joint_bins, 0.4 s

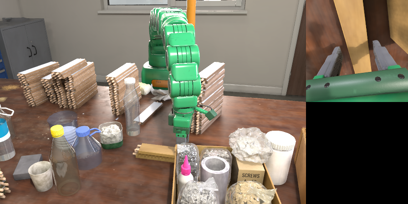R joints -11 24 -5 6 3 28 109, 830 256 62, -1 0 -100, 100 1 -1, 66. Camera 1560 370 569, -87 -25 -43, -26 96 -3

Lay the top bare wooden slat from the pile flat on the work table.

128 129 128 129 127 125 128 179
